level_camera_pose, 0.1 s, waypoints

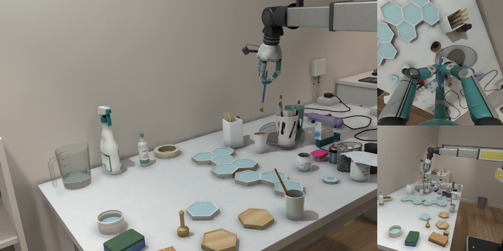R 275 303 1473, -10 97 23, 58 -13 80, 1, tips 0 -9 146, 7 4 146, -8 4 145. Camera 615, -2 30 95, 100 8 0
R569576618490597523558487580001t500500500i500500500m500500500

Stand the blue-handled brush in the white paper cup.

R569592618490597523557487581000t500508496i490494494m508494495
